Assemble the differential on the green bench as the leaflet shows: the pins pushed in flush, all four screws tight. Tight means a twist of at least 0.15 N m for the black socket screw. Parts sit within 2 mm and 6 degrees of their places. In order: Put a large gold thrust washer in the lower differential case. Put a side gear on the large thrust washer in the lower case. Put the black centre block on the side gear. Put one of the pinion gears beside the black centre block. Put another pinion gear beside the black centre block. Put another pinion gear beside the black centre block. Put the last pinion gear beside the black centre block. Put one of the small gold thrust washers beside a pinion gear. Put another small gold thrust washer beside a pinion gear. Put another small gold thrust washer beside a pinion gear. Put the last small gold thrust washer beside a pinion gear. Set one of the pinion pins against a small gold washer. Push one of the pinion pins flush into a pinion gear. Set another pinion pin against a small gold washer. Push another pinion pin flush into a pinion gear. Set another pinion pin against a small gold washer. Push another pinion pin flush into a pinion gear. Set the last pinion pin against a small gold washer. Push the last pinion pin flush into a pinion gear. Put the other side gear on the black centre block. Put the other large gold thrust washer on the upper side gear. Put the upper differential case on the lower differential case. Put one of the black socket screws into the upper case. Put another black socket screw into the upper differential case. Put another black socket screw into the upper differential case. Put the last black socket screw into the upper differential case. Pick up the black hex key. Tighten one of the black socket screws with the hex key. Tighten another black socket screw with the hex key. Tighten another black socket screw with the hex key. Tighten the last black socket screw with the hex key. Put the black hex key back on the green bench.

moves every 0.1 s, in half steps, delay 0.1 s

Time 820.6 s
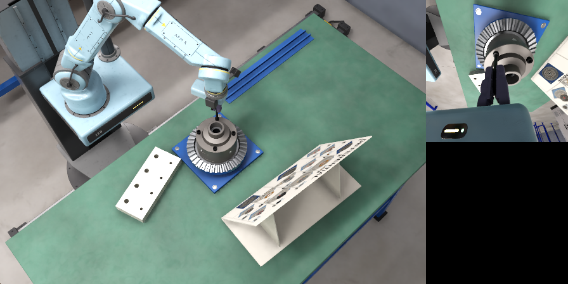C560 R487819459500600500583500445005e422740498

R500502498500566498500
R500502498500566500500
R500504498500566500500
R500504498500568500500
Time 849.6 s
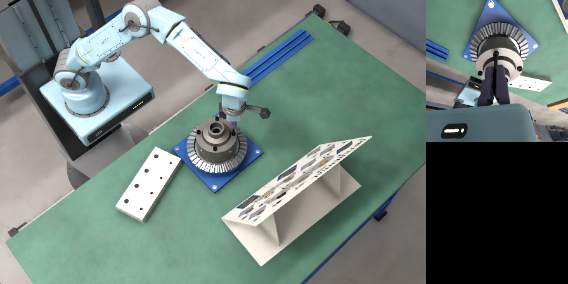C560 R500819444500600500487500401005e438753495

R500504502500566502500
R500504502502568502500
R498504502502566500500
R498504502500566500500
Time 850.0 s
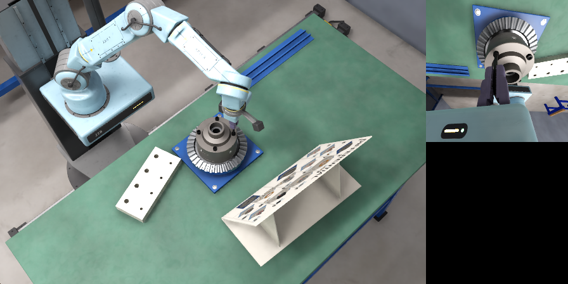C560 R499819444500600500440500420005e439754497

R498504502500566500500
R498506502502566500500
R498504502502568500500
R500504504500568500500
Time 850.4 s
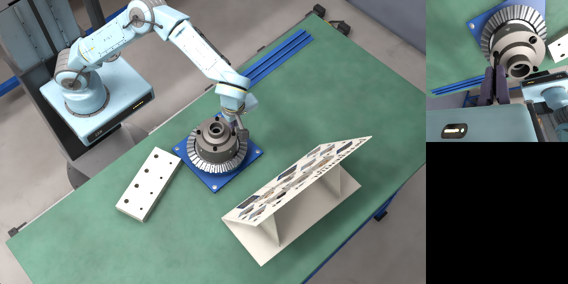C560 R499819444500600500409500459005e440755499

R500504504500566502500
R500504504500566500500
R500506502502568500500
R500506502502568500500
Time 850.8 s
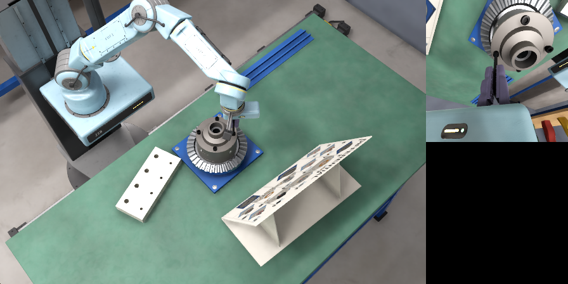C560 R499819444500600500400500509005e442757501

R500504504500566500500
R500504504500566500500
R502504504500566502500
R502504502502568502500
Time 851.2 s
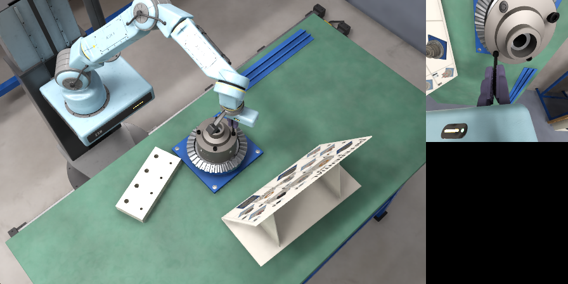C560 R499819444500600500418500557005e443758503

R500504502502566500500
R500504502500564500500
R500504502500554500500
R500504502500540502500
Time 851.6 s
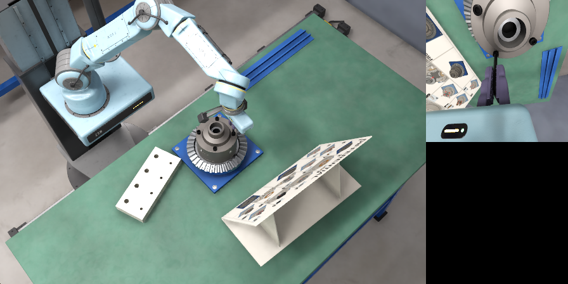C560 R499819445501600500452501588005e444759505

R500504500502522502500
hold
hold
R500498500500500500500
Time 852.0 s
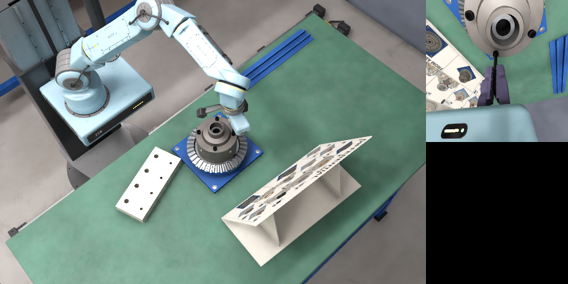C560 R499819445500600500461500592005e444759505

R498496500
R498492500
R498490498
hold
R500498500500498502500
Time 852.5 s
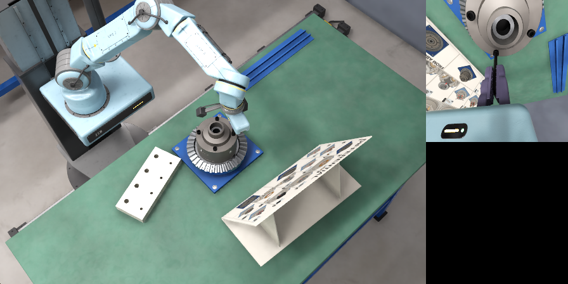C560 R499817444500600500461500592005e444759504

R500500502500486500500
R502500500500470500500
R502500500500448500500
R500500498500430500500
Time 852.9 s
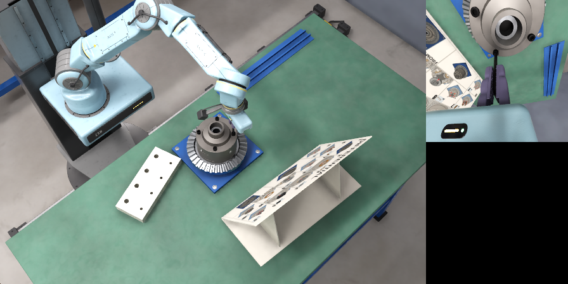C560 R499817445500600500441500581005e443758504

R498498498500416500500
R500500496500408500500
R500502498500404500500
R500500498500404498500
